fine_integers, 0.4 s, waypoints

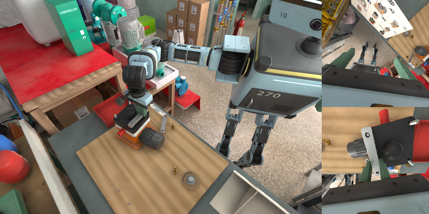R 339 -591 196, 0 0 -100, -30 -95 0, 21. L 432 -20 479, 0 0 -100, 0 -100 0, 110. Base. Camera 782 -348 772, -64 -22 -74, -28 96 -3
33942,-59132,19622,31042,-4829,-49,2119,43171,-2048,47914,31395,19,-10,11000,0,0,0

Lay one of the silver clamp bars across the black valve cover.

33942,-59132,18822,31142,-4643,8,0,43138,-2054,47983,31414,18,2,11000,47,-13,0
